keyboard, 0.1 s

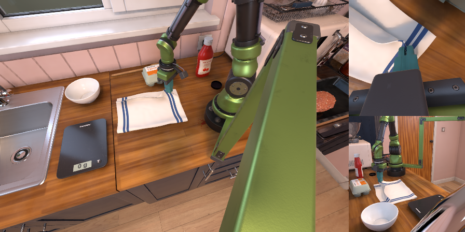R -25 487 508, 1 100 0, 54 0 84, 2. Camera 537, 0 81 58, 100 0 0

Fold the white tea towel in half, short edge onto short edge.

> d1 f4 w2 x1
